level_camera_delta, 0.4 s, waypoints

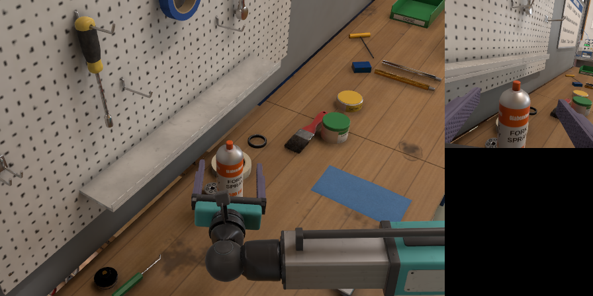R 5 769 823, 4 9 99, 100 6 -5, 115. Camera 1890, -1 65 76, 100 2 0

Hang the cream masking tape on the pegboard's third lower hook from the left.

R541442531480498549431
